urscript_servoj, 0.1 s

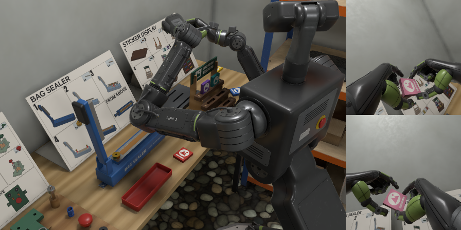R joints 34 13 -8 116 44 -48 38, 559 -72 343, 44 86 -28, 76 -19 62, 30, tips 16 14 125, 15 74 125, 6 45 63, -10 42 56, -22 42 51. L joints 70 13 -45 111 21 -80 51, 553 -38 363, 54 -36 -76, -75 19 -63, 46, tips 15 -5 125, 15 -88 126, 6 -44 74, -10 -40 66, -21 -39 60. Torso joints 381. Base. Camera -406 836 946, 60 -53 -60, -67 -75 0
servoj([0.5886, 0.2215, -0.1374, 2.0184, 0.7729, -0.8349, 0.6624]) # right
rq_move(175) # right
set_thumb([0.016, 0.014, 0.125]) # right
set_index([0.015, 0.074, 0.125]) # right
set_middle([0.006, 0.045, 0.063]) # right
set_ring([-0.010, 0.042, 0.056]) # right
set_little([-0.022, 0.042, 0.051]) # right
servoj([1.2191, 0.2345, -0.7880, 1.9347, 0.3708, -1.3915, 0.8892]) # left
rq_move(134) # left
set_thumb([0.015, -0.005, 0.125]) # left
set_index([0.015, -0.088, 0.126]) # left
set_middle([0.006, -0.044, 0.074]) # left
set_ring([-0.010, -0.040, 0.066]) # left
set_little([-0.021, -0.039, 0.060]) # left
set_torso([0.381])
set_base([0.000, 0.000, 0.0000])

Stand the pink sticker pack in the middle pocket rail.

rq_move(216) # right
set_thumb([0.016, 0.028, 0.122]) # right
set_index([0.016, 0.062, 0.123]) # right
set_middle([0.006, 0.044, 0.063]) # right
rq_move(177) # left
set_thumb([0.015, -0.017, 0.125]) # left
set_index([0.015, -0.076, 0.126]) # left
set_little([-0.021, -0.039, 0.059]) # left
